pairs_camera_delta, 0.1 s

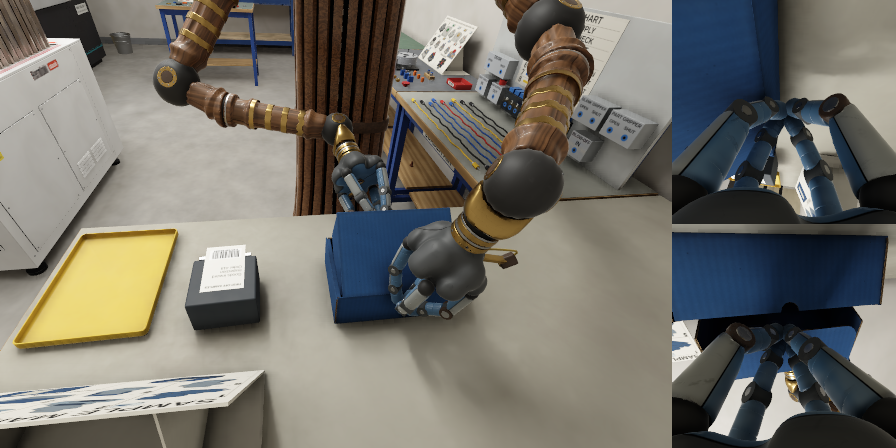R 92 -7 689, 32 83 -46, 74 -52 -43, 5, tips 0 -12 180, 9 0 183, 1 13 184, -8 1 183. L 124 137 571, -34 65 68, 75 62 -22, 7, tips 0 16 179, 9 2 178, 0 -11 180, -9 2 179. Base. Camera 549, 6 -76 -64

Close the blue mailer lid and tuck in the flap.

R: position x=+1 y=+15 z=-9 rotation rx=+8.9 ry=+0.0 rz=+1.2 grip=-5 thumb thumb_x=+0 thumb_y=+0 thumb_z=-2 index index_x=+1 index_y=+0 index_z=-4 middle middle_x=-1 middle_y=-1 middle_z=-4 ring ring_x=-2 ring_y=-1 ring_z=-3 | L: position x=-1 y=+1 z=+4 rotation rx=+0.0 ry=-0.3 rz=+0.0 grip=-7 thumb thumb_x=+0 thumb_y=-3 thumb_z=-2 index index_x=-1 index_y=-6 index_z=-1 middle middle_x=-1 middle_y=+6 middle_z=-3 ring ring_x=+5 ring_y=+0 ring_z=-3 | base forward=+0 left=+0 turn_left=+0.0
